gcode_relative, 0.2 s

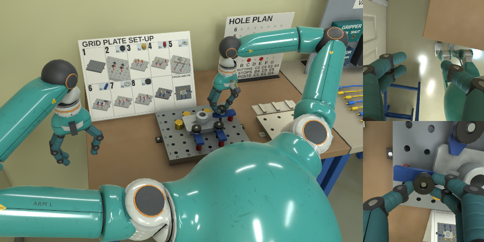R 429 -225 93, 0 0 -100, 4 100 0, 22, tips 0 -21 145, 12 20 146, -12 16 146. L 340 299 188, 0 0 -100, -10 -99 0, 54, tips 0 36 145, 12 -34 146, -12 -35 146. Base. Camera -269 360 787, 65 -39 -65, -49 -87 3

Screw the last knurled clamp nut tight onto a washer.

T1 G91 G1 X-0.3 Y0.0 Z-0.1 A0.1 B-0.1 C-12.2 S7.1
T2 G91 G1 X0.0 Y0.0 Z0.0 A0.0 B0.0 C0.0 S53.9
